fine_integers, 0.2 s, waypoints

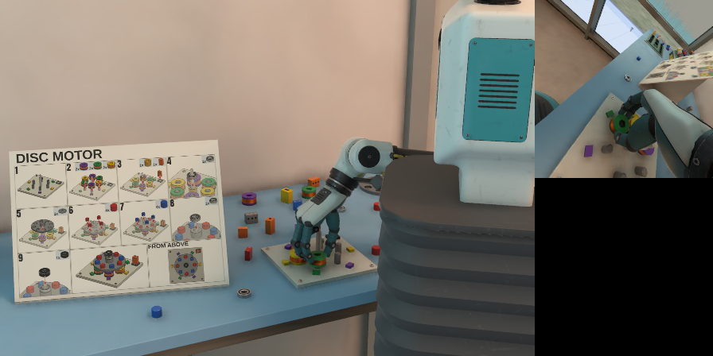R 289 -232 42, 0 2 -100, 77 64 1, 29, tips 14 25 124, 23 69 125, 6 69 125, -10 43 56, -22 42 51. Base. Camera 81 1289 781, 19 -92 -35, -98 -20 -1
28909,-23181,4192,-13305,-28330,-319,2943,1371,2472,12408,2324,6908,12510,560,6923,12486,-1046,4297,5571,-2206,4198,5067,0,0,0

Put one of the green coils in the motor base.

28901,-23206,3692,-13301,-28334,-307,1477,1465,3906,12089,2234,6152,12332,552,6219,12300,-1021,4240,5580,-2149,4155,5104,0,0,-2
